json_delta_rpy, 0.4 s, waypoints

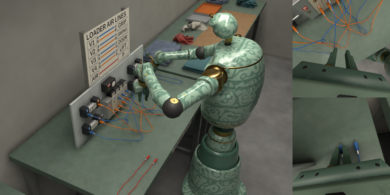R 674 -228 16, 58 2 -81, 4 -100 0, 10. L 403 333 221, 14 -15 -98, -71 -71 1, 26. Base. Camera -254 1625 1234, 36 -74 -57, -89 -45 1

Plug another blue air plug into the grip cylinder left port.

{"right": {"position": {"x": -4.7, "y": -1.0, "z": 45.2}, "rotation": {"roll": 0.0, "pitch": 0.3, "yaw": 0.0}, "grip": 0.06}, "left": {"position": {"x": 0.4, "y": -0.2, "z": -0.1}}}
